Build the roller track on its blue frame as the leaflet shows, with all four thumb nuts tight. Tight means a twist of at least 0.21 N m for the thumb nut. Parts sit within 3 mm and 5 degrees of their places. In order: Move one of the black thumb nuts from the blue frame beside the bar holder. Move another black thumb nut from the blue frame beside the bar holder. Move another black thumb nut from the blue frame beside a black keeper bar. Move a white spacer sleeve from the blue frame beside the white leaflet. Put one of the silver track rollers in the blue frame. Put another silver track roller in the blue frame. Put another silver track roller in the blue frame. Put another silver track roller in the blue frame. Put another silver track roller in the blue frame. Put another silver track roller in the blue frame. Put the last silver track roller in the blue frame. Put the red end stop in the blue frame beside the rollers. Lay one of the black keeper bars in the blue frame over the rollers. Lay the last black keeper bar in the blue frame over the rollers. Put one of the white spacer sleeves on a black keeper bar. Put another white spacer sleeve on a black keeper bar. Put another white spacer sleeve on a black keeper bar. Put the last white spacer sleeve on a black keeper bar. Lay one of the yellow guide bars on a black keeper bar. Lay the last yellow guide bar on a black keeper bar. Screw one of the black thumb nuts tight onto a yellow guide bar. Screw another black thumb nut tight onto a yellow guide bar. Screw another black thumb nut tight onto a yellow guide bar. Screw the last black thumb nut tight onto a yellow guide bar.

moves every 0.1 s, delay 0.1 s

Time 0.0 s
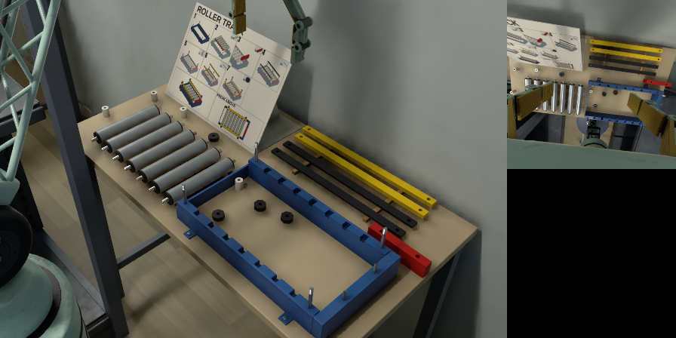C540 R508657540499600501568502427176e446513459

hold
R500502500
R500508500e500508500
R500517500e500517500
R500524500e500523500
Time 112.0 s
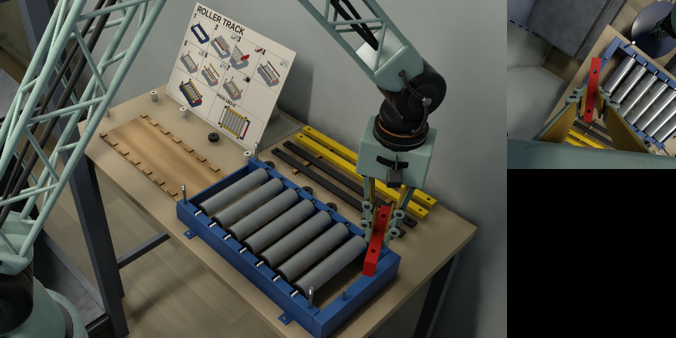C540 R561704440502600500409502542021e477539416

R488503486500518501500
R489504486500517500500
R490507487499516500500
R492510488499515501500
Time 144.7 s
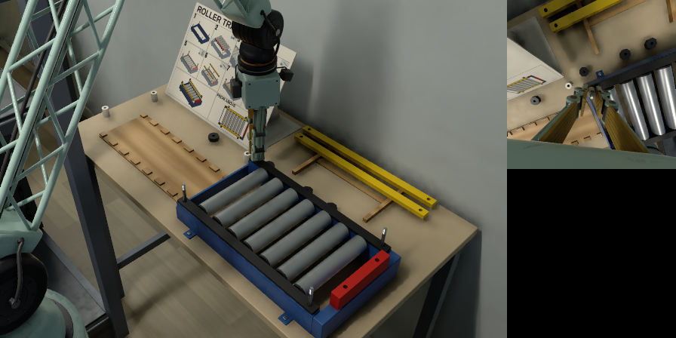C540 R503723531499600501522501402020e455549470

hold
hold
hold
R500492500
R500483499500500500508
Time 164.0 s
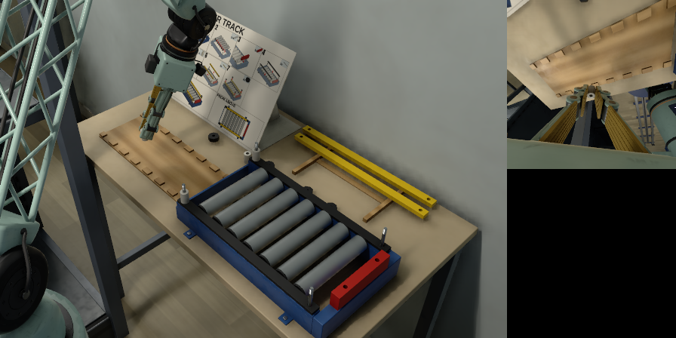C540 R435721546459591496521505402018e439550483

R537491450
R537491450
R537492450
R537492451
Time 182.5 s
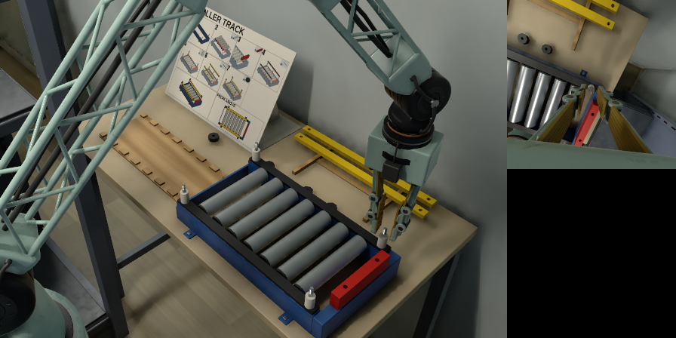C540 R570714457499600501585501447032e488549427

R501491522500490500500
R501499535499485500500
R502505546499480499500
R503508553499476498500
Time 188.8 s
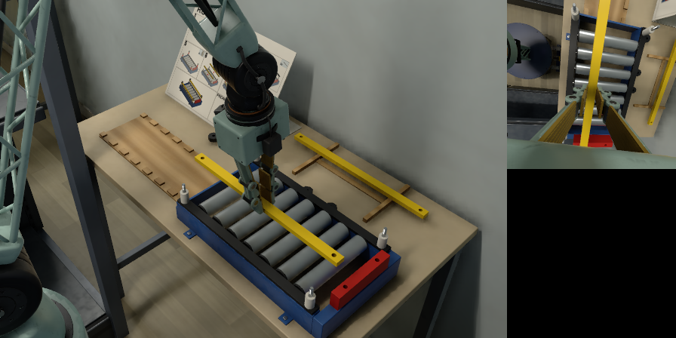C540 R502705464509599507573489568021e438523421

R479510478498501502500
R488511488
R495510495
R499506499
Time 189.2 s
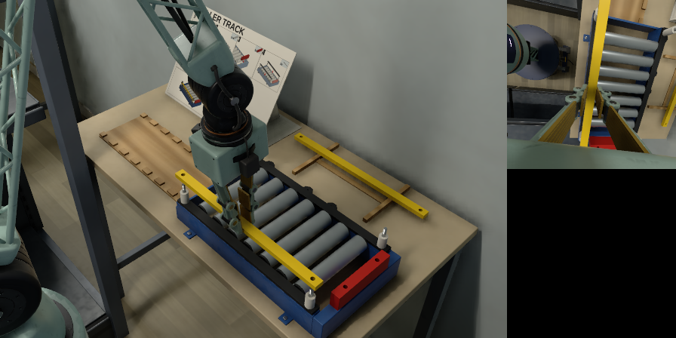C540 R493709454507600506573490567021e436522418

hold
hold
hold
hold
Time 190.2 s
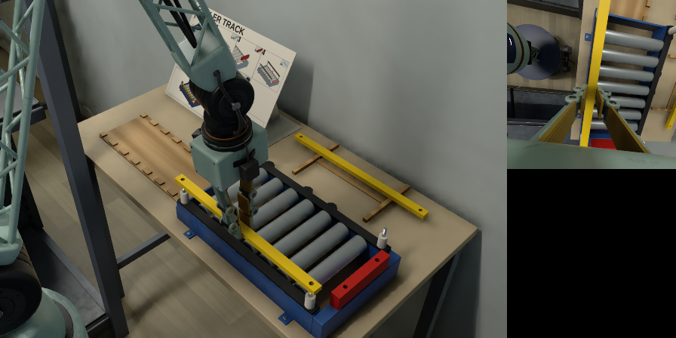C540 R493712454507600505573492568021e439523419

R500505500
hold
R500500500
hold
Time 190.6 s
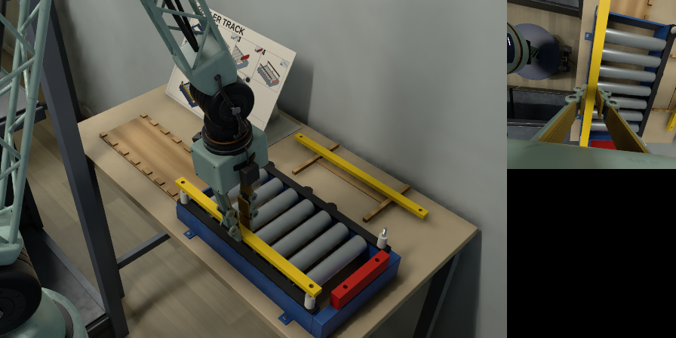C540 R493713454507600505573491568021e440524420

hold
R500505500
R500510499
R500511499
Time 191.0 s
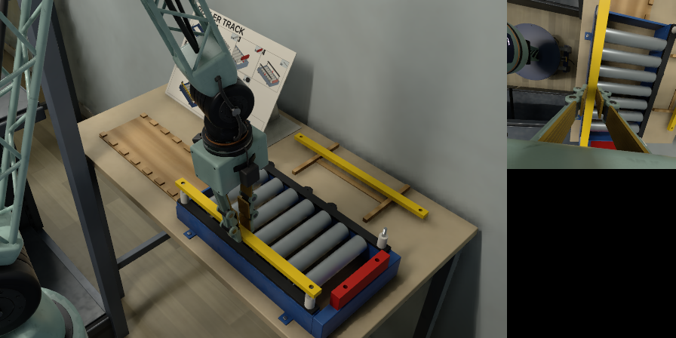C540 R493715454507600505573491568021e441524421

R500508500
hold
R500502500500500500500
hold
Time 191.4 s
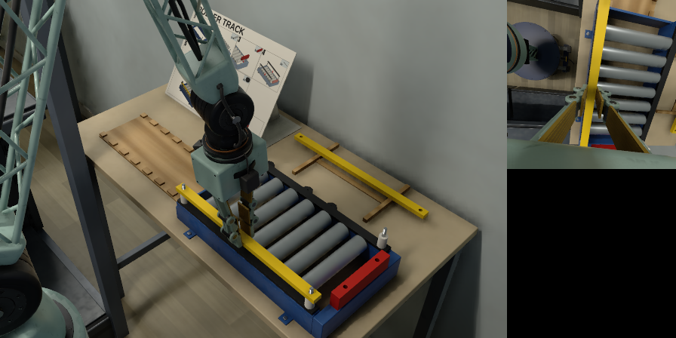C540 R493718454507600505573491568021e444526423

hold
hold
hold
hold
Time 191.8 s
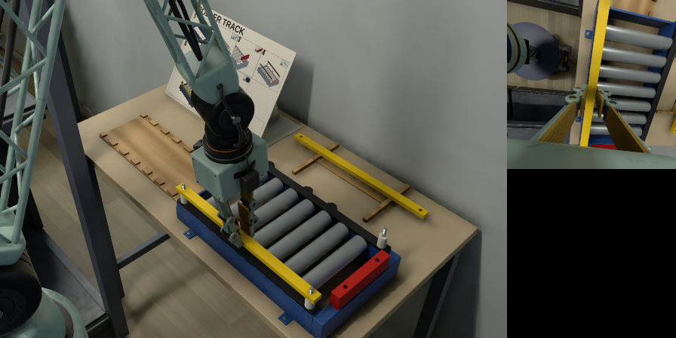C540 R493718454507600505573491568021e445526423

R500500500501500500514
R500500500500500500507
hold
R499500500500500501500
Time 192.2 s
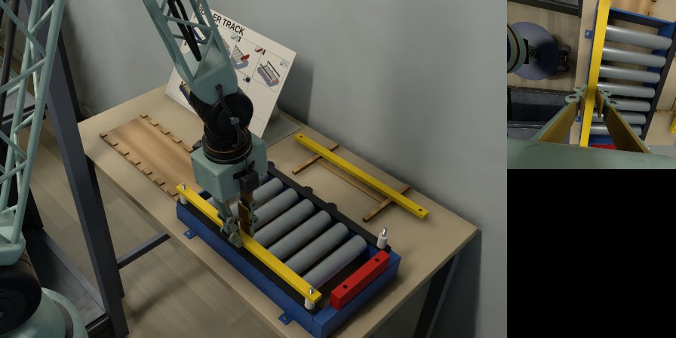C540 R493718454507600505573491568021e444526423

hold
hold
hold
hold
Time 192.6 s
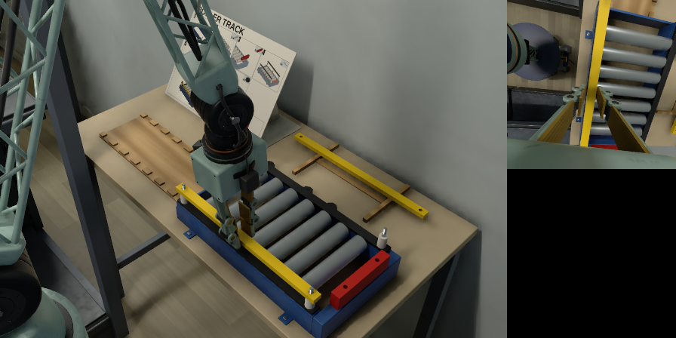C540 R493718454507600506573491568029e445526423

hold
hold
R501493500
R501486500500500500503
R502483502
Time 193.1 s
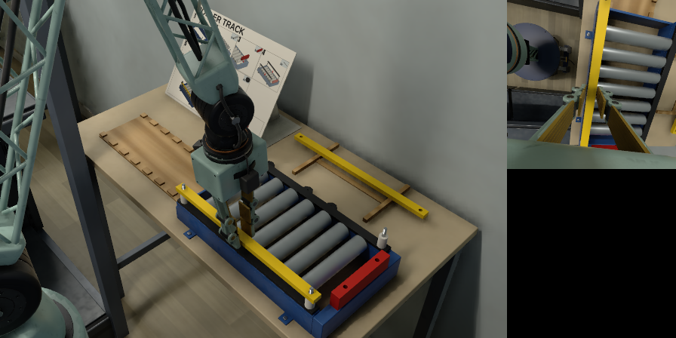C540 R493717454507600506573491568029e444525422

R507486507
R515492517
R525497527499500501500
R533503535
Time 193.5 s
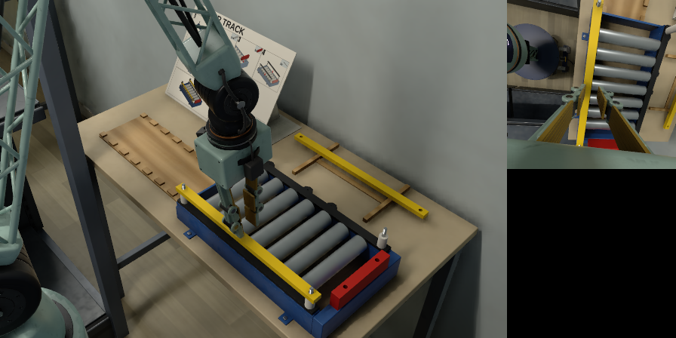C540 R497711459507600505573491568032e442525423

R538506538499500501500
R538507540500500501500
R537508542500500501500
R538509541
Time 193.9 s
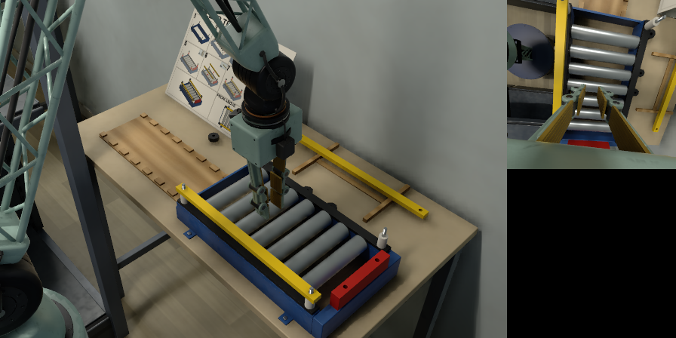C540 R513713475503600503573496568032e455533434

R539510541500500500500
R540510540
R540510540501500499500
R539510539501500499500
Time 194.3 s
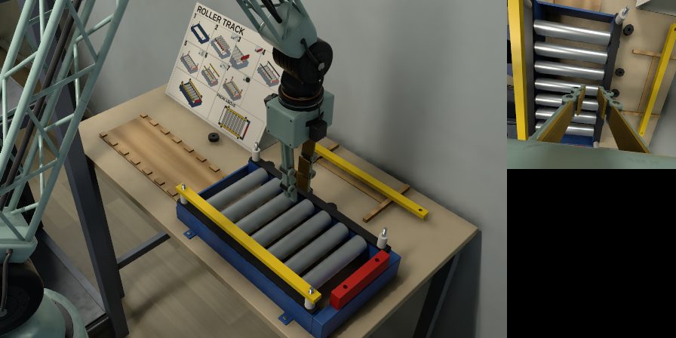C540 R529717491501600501573499568032e468543446

R538510539501500499500
R538510540501500499500
R539510540501500499500
R539511540501500499500
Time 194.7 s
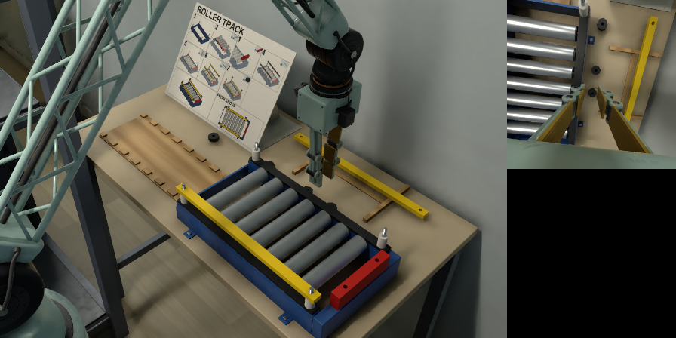C540 R545721508500600499573501568032e479555457

R539511540501500499500
R538513538501500499500
R535515534501500499500
R527517527
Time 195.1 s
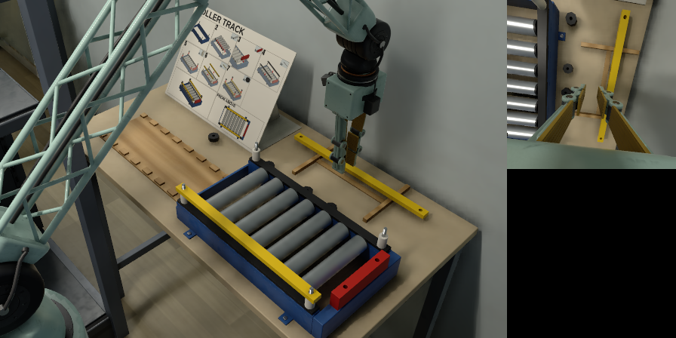C540 R559724522498600498573503568032e487566465

R520517520
R511515512502500498500
R505512505
R501507501
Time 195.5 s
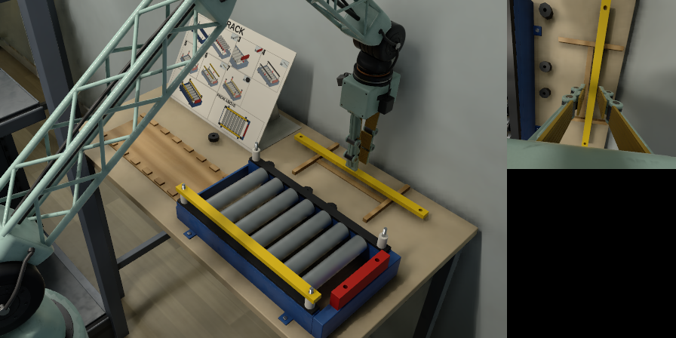C540 R568732531498600498573503568032e495578472

hold
hold
hold
hold
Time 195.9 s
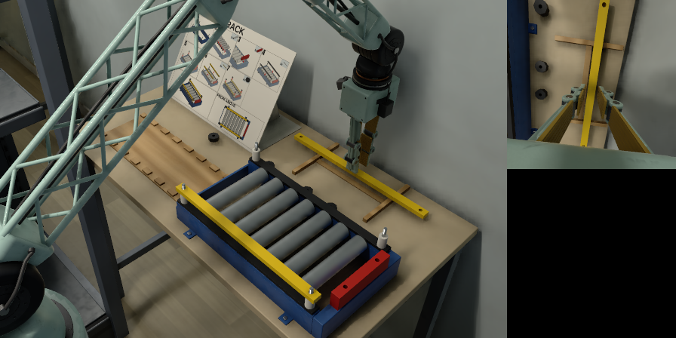C540 R568733531499600499573501568031e495577472

R500505500
R500509500
R500514500
R500514500
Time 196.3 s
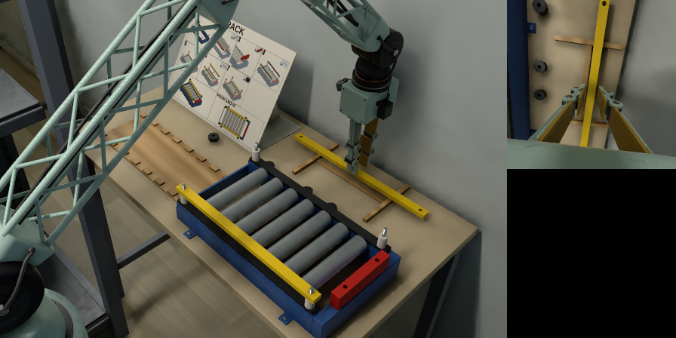C540 R568736531499600499573501568031e496579473

R500512500
R500507500
R500503500
hold
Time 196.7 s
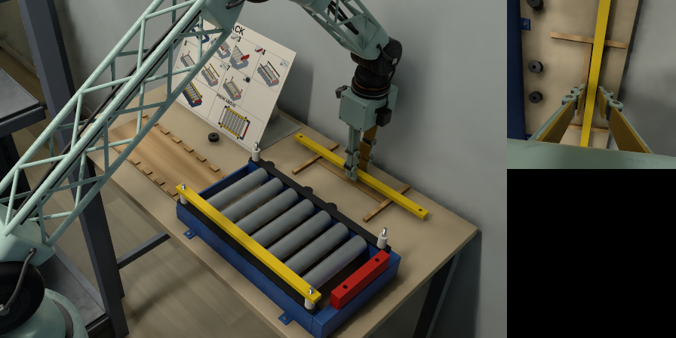C540 R568740531499600499573501568031e497581474

R500501500500500500483
hold
hold
hold
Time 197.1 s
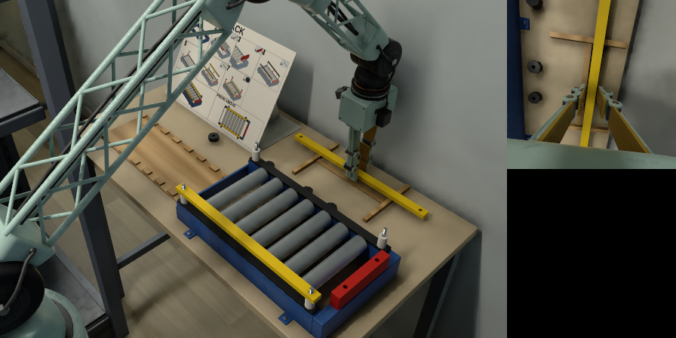C540 R569740531499600499573501568024e497581474

hold
hold
hold
R500500500500500500490
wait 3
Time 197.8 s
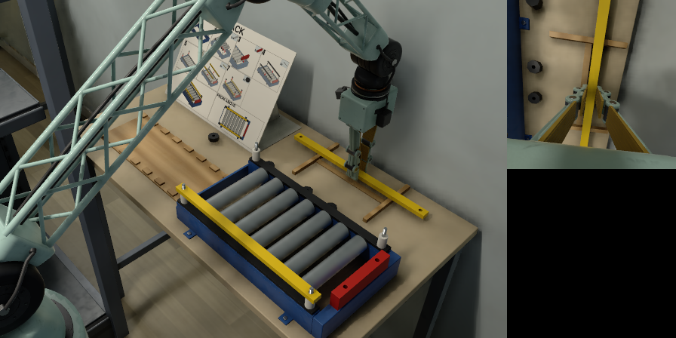C540 R568740531499600499573501568021e497581474

hold
hold
R500493500
R498484499
R492474492
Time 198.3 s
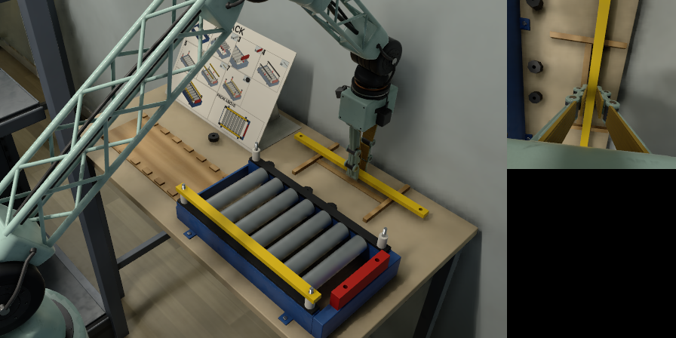C540 R568737531499600499573501568021e496579473

R485469483
R478467473
R473469467
R470472464
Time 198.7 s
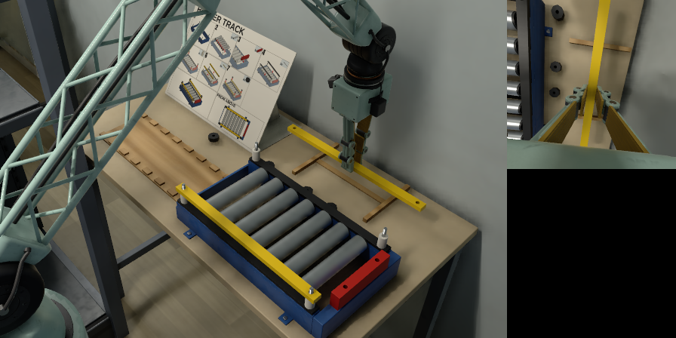C540 R560725521501600500573499568021e487564464

R469474463
R469477463
R469480463
R470482465
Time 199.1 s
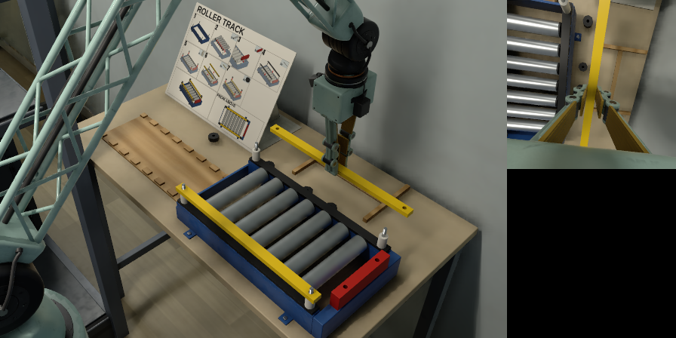C540 R547715506501600501573499568021e476550453

R473483468
R479488474
R484493479
R491500487498500502500
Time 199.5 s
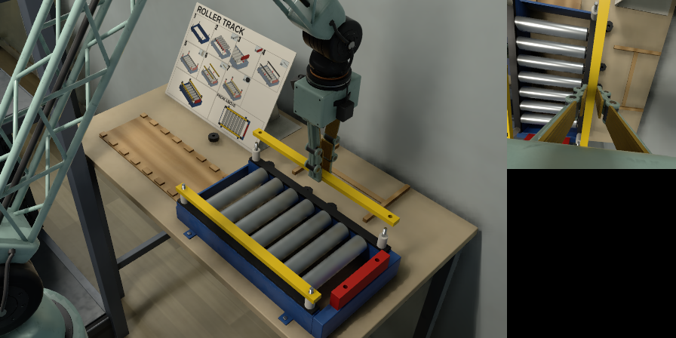C540 R538710495500600500573499568021e469543446

R495504493
R499505498
hold
hold
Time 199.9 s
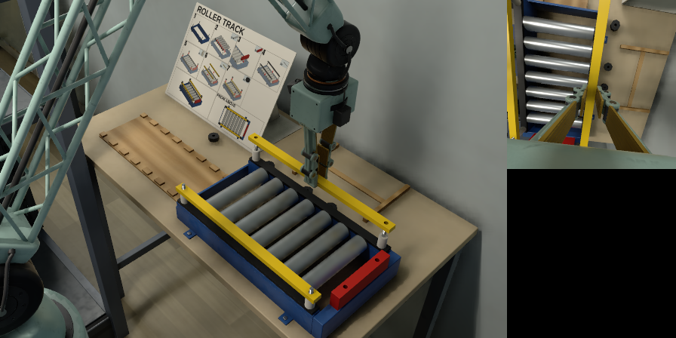C540 R536711493499600499573502568021e468543445

hold
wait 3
R501501500
R501502501
R501506501
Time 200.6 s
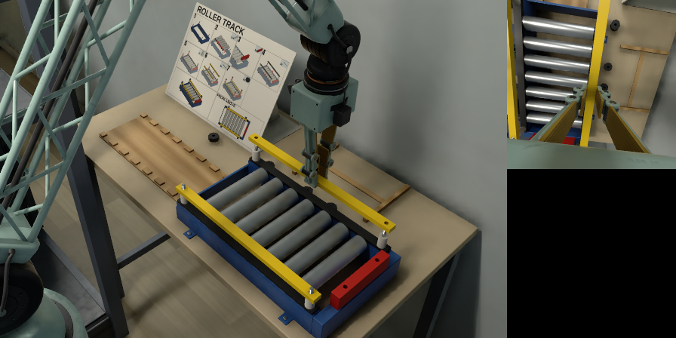C540 R536712493499600499573502568021e469543445

R500508500
R500506500
hold
R500499500
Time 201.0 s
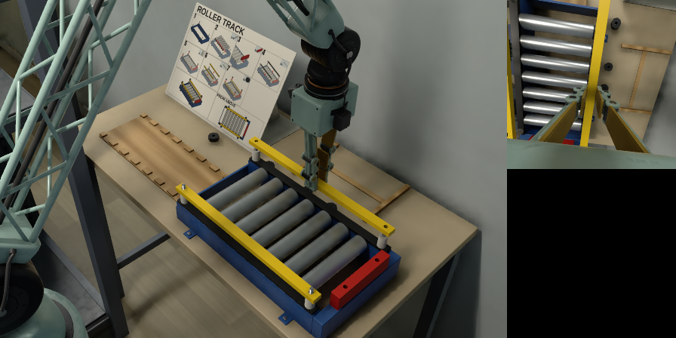C540 R536714493499600499573502568021e470544446

hold
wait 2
R500504500
R500509501
R500511501
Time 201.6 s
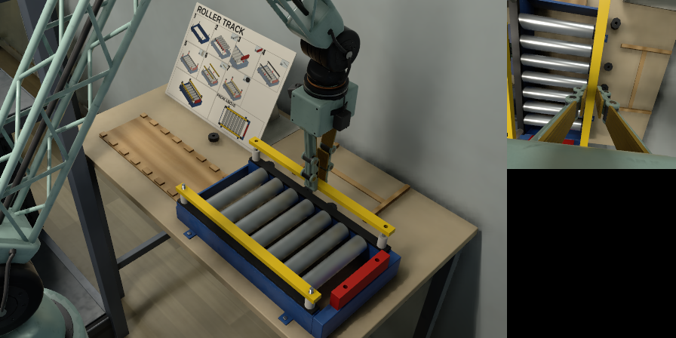C540 R536715493499600499573502568021e471545447

R499508500
R499504499
hold
hold
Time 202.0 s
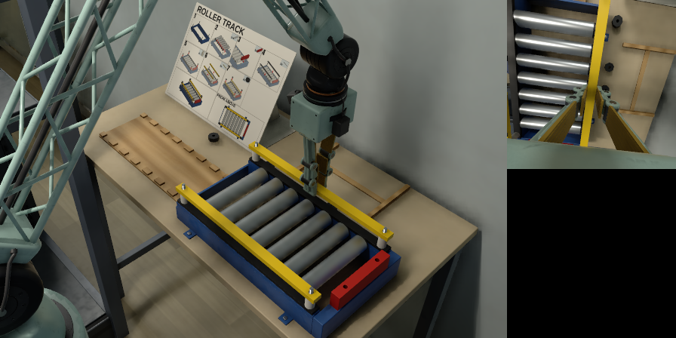C540 R536718493499600499573502568021e472546447

hold
R500500500500500500515
R500500500500500500508
hold
hold
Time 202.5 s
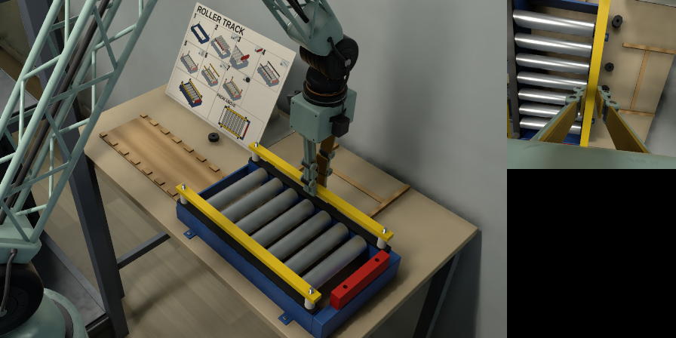C540 R536718493499600499573502568028e472546447

hold
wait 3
R500493500
R500485501500500500508
R498480503500498500500
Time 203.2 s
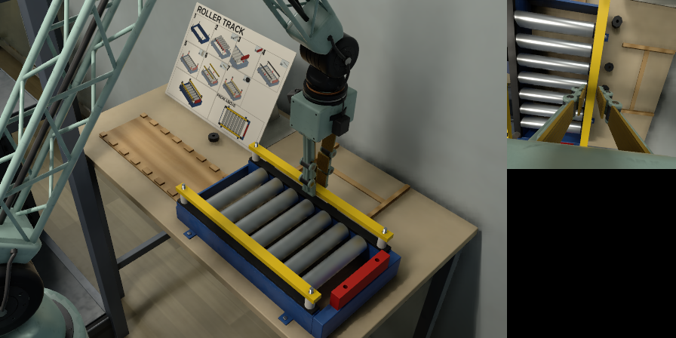C540 R536715493499600499573501568029e470544446

R495482508500494500500
R490485520500486500500
R483488531500478500500
R477493541499470500500
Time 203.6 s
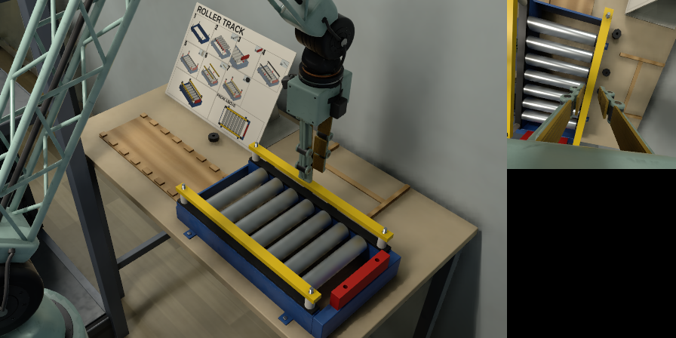C540 R533709499500600499563501578037e466542446

R475495546500466500500
R474497550500465501500
R474499549500465501500
R474504550501465501500
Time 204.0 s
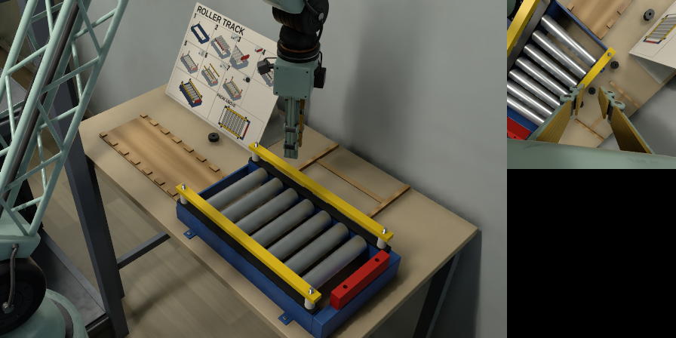C540 R523707518501600497520503598037e460543456

R474510548502466501500
R478519541502471501500
R482528531502477501500
R490538519502487501500
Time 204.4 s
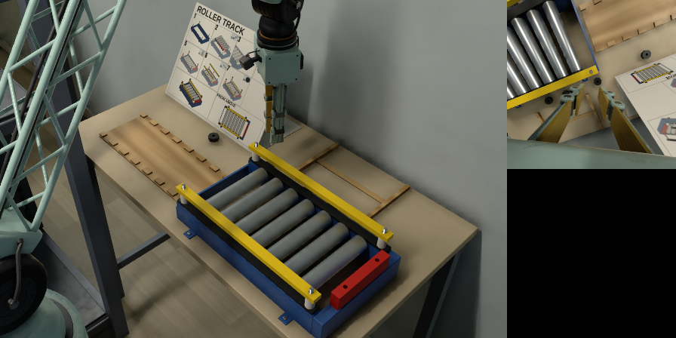C540 R513712536501600497474503596037e457548468

R496544509502494500500
R500542503
R500534500
R501522498
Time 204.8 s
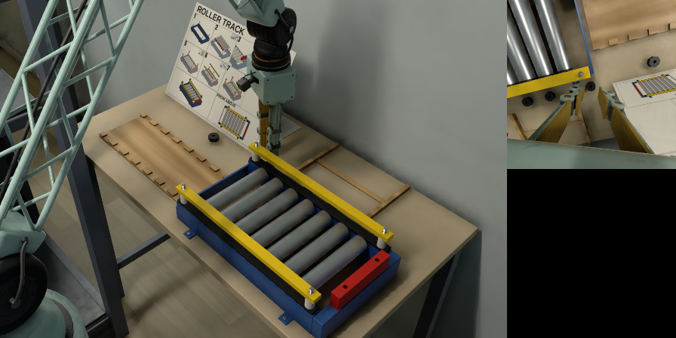C540 R511729540501600497465503594037e461556478

R500514498
R500506499
hold
hold
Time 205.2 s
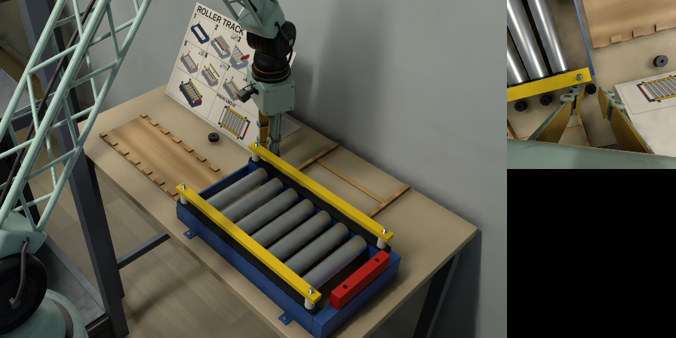C540 R511734540501600498465502594037e463559480

hold
hold
R501505499500499500500
R501510499
R501514500500499501500
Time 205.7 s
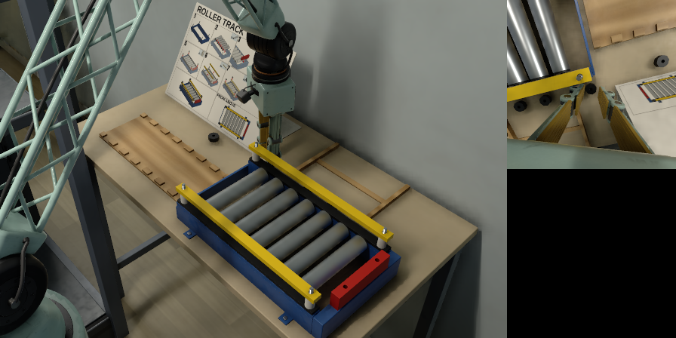C540 R511736540501600499464502593037e464560481

R500514500
R500512500
R499508500
R500503500
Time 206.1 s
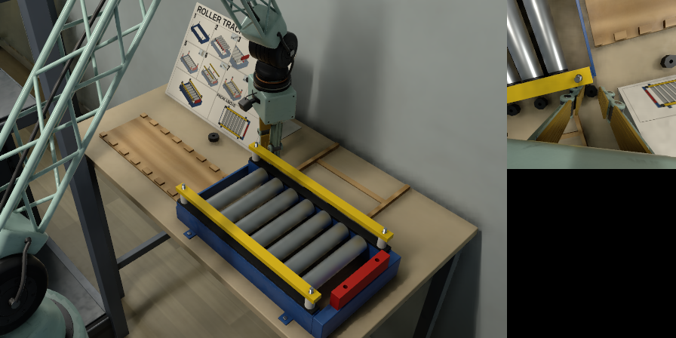C540 R511741540500600498464502593037e466563483

hold
R500500500
R500500500500500499485
hold
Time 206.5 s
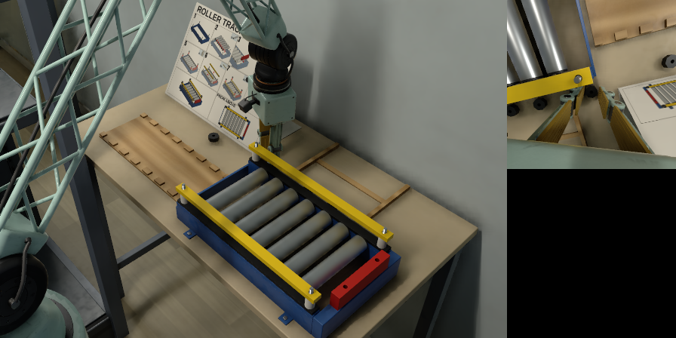C540 R511741540501600499464501593037e466563483

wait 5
R500500500500500500492
hold
hold
hold
hold
R499494500
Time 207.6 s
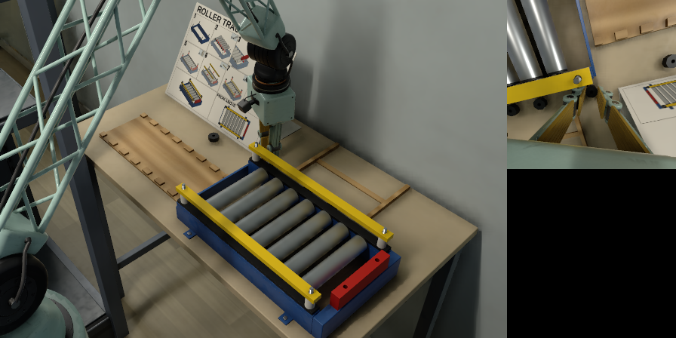C540 R511741540501600499464502593029e466563483

R499486500
R500474500
R501466500
R501458500
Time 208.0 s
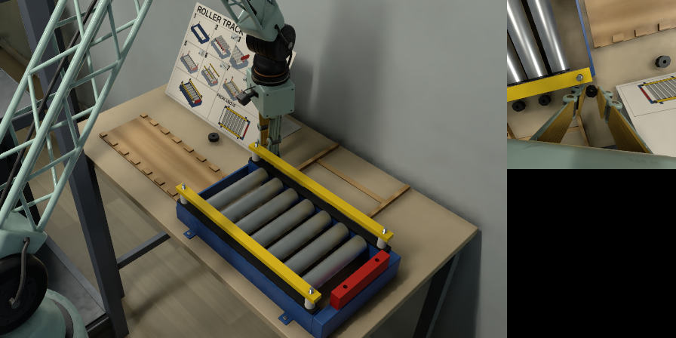C540 R511732540502600499464502593029e462558479

R501454500
R500455498499500501500
R496461494
R489471487
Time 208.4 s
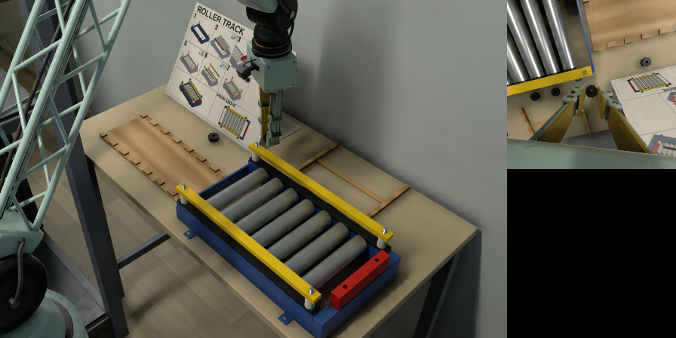C540 R511715539502600499464501593029e458551472

R484481482
R483490481
R484495484
R490502490
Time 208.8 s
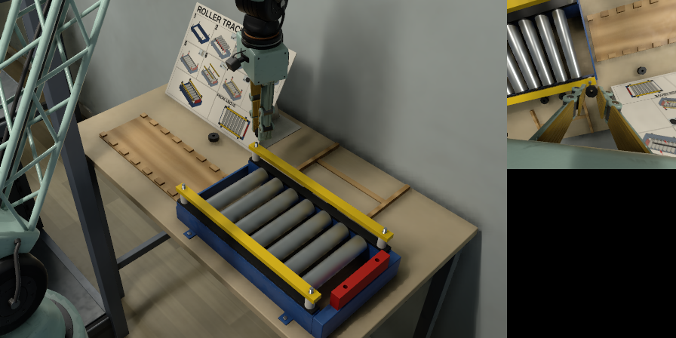C540 R504708531502600499464501593029e450542463

R495506494
hold
hold
R500500500
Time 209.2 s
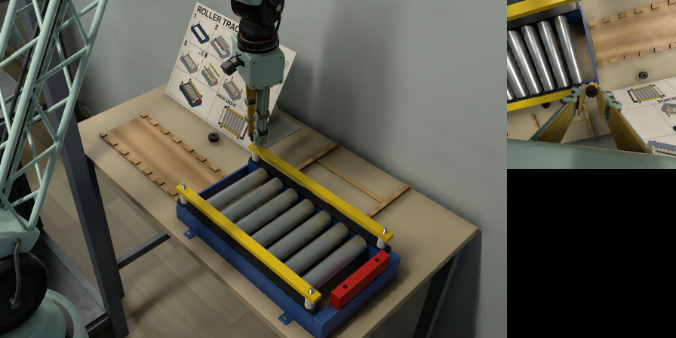C540 R503709530501600498464502593029e450542464

hold
hold
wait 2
R500501500
R500503501
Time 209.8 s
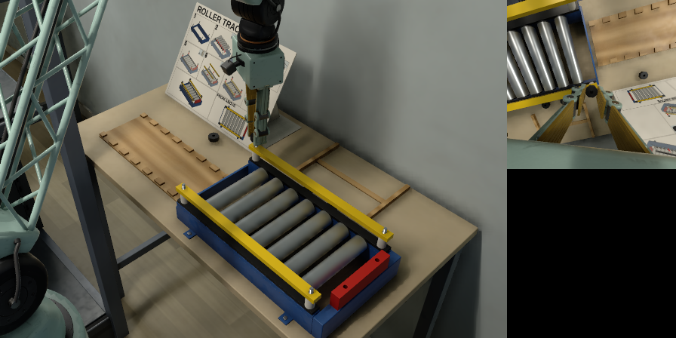C540 R503710530501600498464502593029e450542464

R500507501
R500508500
R500505500
hold
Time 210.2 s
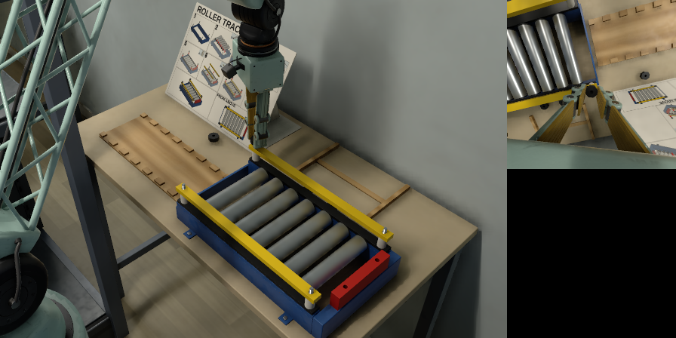C540 R503712530501600498464502593029e451544465

hold
hold
R500502500500506500500
R500503500500513500500
R500503500500525500500
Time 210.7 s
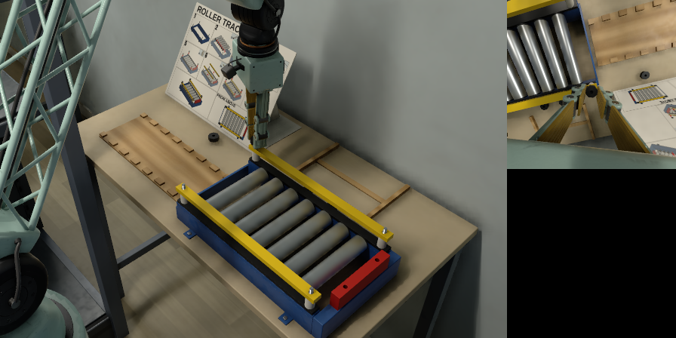C540 R503713530501600498469502595029e451544465

R500502500500535500500
R500502500500540500500
R500502500500542500500
R500502500500542500500
